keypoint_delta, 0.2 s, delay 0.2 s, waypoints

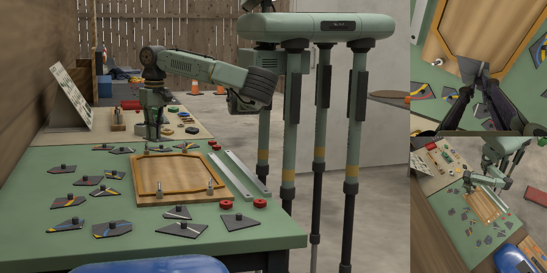R -163 337 1504, -1 100 -1, -77 -2 -64, 12. Base. Camera 428, 0 22 97, 100 0 0

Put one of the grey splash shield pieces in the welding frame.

R599510469497500484507500520 B500500500
